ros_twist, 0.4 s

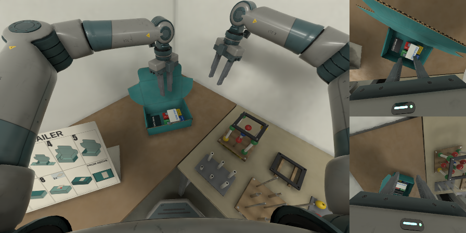R 683 -230 255, -3 14 -99, -92 -38 -3, 60. L 637 21 220, -2 -1 -100, 71 -71 -1, 39. Base. Head -2 50. Camera 134 -4 623, 64 -2 -77, -4 -100 0

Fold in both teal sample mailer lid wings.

right_twist: {linear: {x: 0.000, y: 0.000, z: 0.000}, angular: {x: 0.00, y: 0.00, z: 0.00}}
right_gripper: {position: 0.060}
left_twist: {linear: {x: 0.013, y: 0.028, z: 0.097}, angular: {x: 0.03, y: 0.04, z: 0.69}}
left_gripper: {position: 0.039}
cmd_vel: {linear: {x: 0.000, y: 0.000}, angular: {z: 0.000}}
head: {pan: 0.00, tilt: 0.00}
